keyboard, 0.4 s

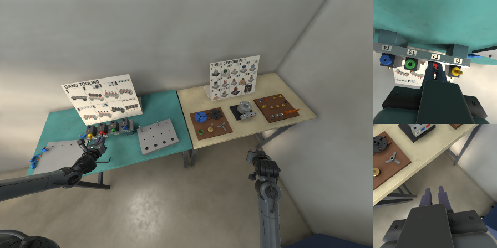R 380 692 216, 26 79 56, 95 -11 -29, 20. L -535 727 313, -22 50 84, -97 0 -25, 10. Base. Head 15 60. Camera 1676, 0 86 51, 100 0 0

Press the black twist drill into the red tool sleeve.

L> a2 w9 x10
